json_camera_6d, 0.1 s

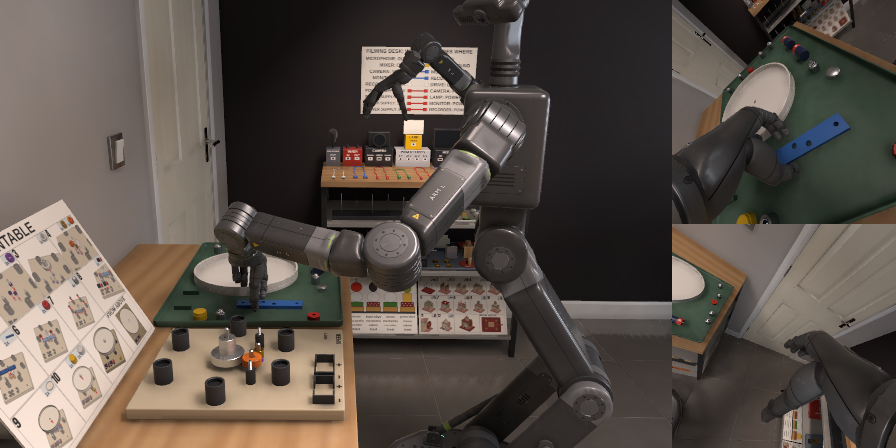R 148 -318 1691, -1 96 28, -97 -8 23, 96, tips 15 -12 123, 21 106 124, 4 106 125, -13 107 122, -28 104 102. L -170 161 1235, -1 96 28, 0 28 -96, 44, tips 15 -18 124, 24 -76 125, 6 -77 125, -10 -40 66, -21 -39 60. Base. Camera 524, 1 -96 -28
{"right": {"position": [0.148, -0.318, 1.691], "rotation": [-0.239, 0.272, -0.932, -0.971, -0.077, 0.227], "gripper": 0.096, "thumb": [0.015, -0.012, 0.123], "index": [0.021, 0.106, 0.124], "middle": [0.004, 0.106, 0.125], "ring": [-0.013, 0.107, 0.122], "little": [-0.028, 0.104, 0.102]}, "left": {"position": [-0.170, 0.161, 1.235], "rotation": [1.000, 0.006, -0.002, -0.003, 0.282, -0.959], "gripper": 0.044, "thumb": [0.015, -0.018, 0.124], "index": [0.024, -0.076, 0.125], "middle": [0.006, -0.077, 0.125], "ring": [-0.010, -0.040, 0.066], "little": [-0.021, -0.039, 0.060]}, "base": [0.000, 0.000, 0.000]}

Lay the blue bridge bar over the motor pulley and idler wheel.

{"right": {"position": [0.148, -0.318, 1.691], "rotation": [-0.239, 0.273, -0.932, -0.971, -0.078, 0.226], "gripper": 0.096, "thumb": [0.015, -0.012, 0.123], "index": [0.021, 0.106, 0.124], "middle": [0.004, 0.106, 0.125], "ring": [-0.013, 0.107, 0.122], "little": [-0.028, 0.104, 0.102]}, "left": {"position": [-0.170, 0.163, 1.232], "rotation": [1.000, 0.005, -0.001, -0.002, 0.281, -0.960], "gripper": 0.044, "thumb": [0.015, -0.018, 0.124], "index": [0.024, -0.076, 0.125], "middle": [0.006, -0.077, 0.125], "ring": [-0.010, -0.040, 0.066], "little": [-0.021, -0.039, 0.060]}, "base": [0.000, 0.000, 0.000]}
